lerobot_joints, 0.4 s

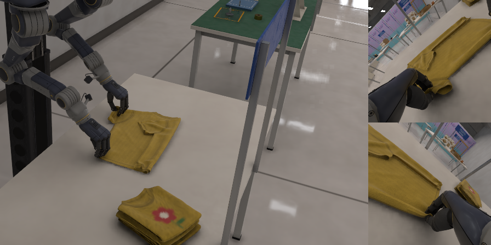R joints 26 -31 -16 115 6 -47 -23, 344 -174 20, 6 0 -100, 99 10 6, 0, tips 13 41 123, 20 52 126, 4 52 126, -12 47 121, -28 49 109. L joints -5 -46 -23 119 -44 -44 46, 249 108 25, 5 -1 -100, -99 -10 -5, 0, tips 16 -43 122, 22 -57 125, 4 -54 124, -12 -51 122, -28 -52 110. Torso joints 654. Base. Camera 1128 -1479 1051, -29 81 -50, 91 40 11
{"right_j1.pos": 25.7, "right_j2.pos": -30.7, "right_j3.pos": -16.5, "right_j4.pos": 114.6, "right_j5.pos": 5.9, "right_j6.pos": -46.6, "right_j7.pos": -23.1, "right_grip.pos": 0, "right_thumb_x.pos": 13.0, "right_thumb_y.pos": 41.3, "right_thumb_z.pos": 123.0, "right_index_x.pos": 19.7, "right_index_y.pos": 52.2, "right_index_z.pos": 125.9, "right_middle_x.pos": 4.2, "right_middle_y.pos": 52.0, "right_middle_z.pos": 126.0, "right_ring_x.pos": -12.1, "right_ring_y.pos": 47.3, "right_ring_z.pos": 121.4, "right_little_x.pos": -27.5, "right_little_y.pos": 49.2, "right_little_z.pos": 109.4, "left_j1.pos": -4.7, "left_j2.pos": -45.6, "left_j3.pos": -23.3, "left_j4.pos": 119.1, "left_j5.pos": -44.3, "left_j6.pos": -44.2, "left_j7.pos": 45.6, "left_grip.pos": 0, "left_thumb_x.pos": 16.1, "left_thumb_y.pos": -42.9, "left_thumb_z.pos": 121.7, "left_index_x.pos": 21.8, "left_index_y.pos": -57.0, "left_index_z.pos": 125.1, "left_middle_x.pos": 4.0, "left_middle_y.pos": -53.8, "left_middle_z.pos": 123.9, "left_ring_x.pos": -12.5, "left_ring_y.pos": -51.0, "left_ring_z.pos": 122.0, "left_little_x.pos": -27.8, "left_little_y.pos": -52.4, "left_little_z.pos": 109.6, "t1.pos": 654.2, "forward.pos": 0.0, "left.pos": 0.0, "turn_left.pos": 0.0}

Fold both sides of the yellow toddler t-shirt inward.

{"right_j1.pos": 25.8, "right_j2.pos": -30.2, "right_j3.pos": -16.9, "right_j4.pos": 116.4, "right_j5.pos": 5.4, "right_j6.pos": -48.8, "right_j7.pos": -22.5, "right_grip.pos": 0, "right_thumb_x.pos": 18.7, "right_thumb_y.pos": 68.4, "right_thumb_z.pos": 109.9, "right_index_x.pos": 19.6, "right_index_y.pos": 34.8, "right_index_z.pos": 118.2, "right_middle_x.pos": 5.1, "right_middle_y.pos": 41.6, "right_middle_z.pos": 121.0, "right_ring_x.pos": -12.1, "right_ring_y.pos": 47.6, "right_ring_z.pos": 121.4, "right_little_x.pos": -27.2, "right_little_y.pos": 49.4, "right_little_z.pos": 109.4, "left_j1.pos": -5.0, "left_j2.pos": -43.6, "left_j3.pos": -24.0, "left_j4.pos": 122.8, "left_j5.pos": -41.3, "left_j6.pos": -49.1, "left_j7.pos": 41.7, "left_grip.pos": 0, "left_thumb_x.pos": 19.1, "left_thumb_y.pos": -66.0, "left_thumb_z.pos": 110.7, "left_index_x.pos": 19.9, "left_index_y.pos": -39.2, "left_index_z.pos": 118.2, "left_middle_x.pos": 4.6, "left_middle_y.pos": -47.1, "left_middle_z.pos": 120.8, "left_ring_x.pos": -12.5, "left_ring_y.pos": -50.1, "left_ring_z.pos": 122.0, "left_little_x.pos": -27.7, "left_little_y.pos": -52.0, "left_little_z.pos": 109.5, "t1.pos": 654.4, "forward.pos": 0.1, "left.pos": 0.0, "turn_left.pos": 0.0}
